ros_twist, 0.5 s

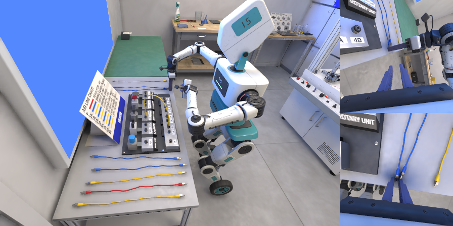R 390 -371 12, 0 0 -100, 1 -100 0, 16. L 318 -244 102, 3 -87 -49, -9 -49 87, 24. Base. Camera 587 862 816, -13 -75 -65, -99 12 6

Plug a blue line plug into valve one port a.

right_twist: {linear: {x: -0.003, y: 0.000, z: 0.004}, angular: {x: 0.01, y: 0.01, z: 0.02}}
right_gripper: {position: 0.000}
left_twist: {linear: {x: 0.000, y: -0.003, z: 0.000}, angular: {x: 0.00, y: 0.00, z: 0.00}}
left_gripper: {position: 0.024}
cmd_vel: {linear: {x: 0.000, y: 0.000}, angular: {z: 0.000}}
